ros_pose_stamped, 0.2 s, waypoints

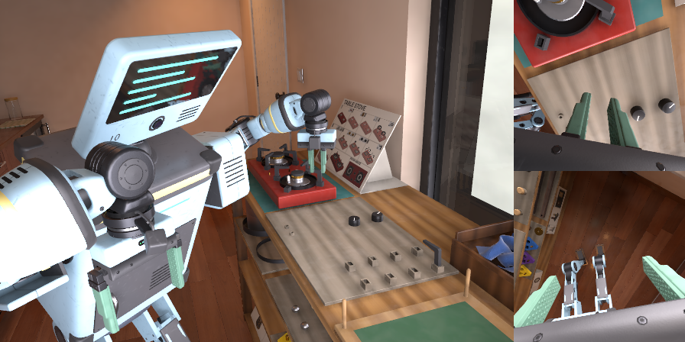R 352 -175 1110, 0 0 -100, 0 -100 0, 110. L 202 575 1055, -1 2 -100, 93 36 0, 24. Base. Camera 818 -445 1479, -61 72 -33, 78 62 -8
right_pose: {position: {x: 0.3518, y: -0.1750, z: 1.1099}, orientation: {x: 1.000, y: 0.000, z: 0.000, w: 0.000}}
right_gripper: {position: 0.1100}
left_pose: {position: {x: 0.2019, y: 0.5749, z: 1.0545}, orientation: {x: -0.567, y: -0.823, z: -0.005, w: 0.010}}
left_gripper: {position: 0.0236}
base: {forward: 0.0000, left: 0.0000, turn_left: 0.000}

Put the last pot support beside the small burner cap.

right_pose: {position: {x: 0.3516, y: -0.1751, z: 1.1098}, orientation: {x: 1.000, y: 0.000, z: 0.000, w: 0.000}}
left_pose: {position: {x: 0.2296, y: 0.5657, z: 1.0535}, orientation: {x: -0.634, y: -0.774, z: -0.005, w: 0.009}}
base: {forward: 0.0001, left: 0.0000, turn_left: 0.000}
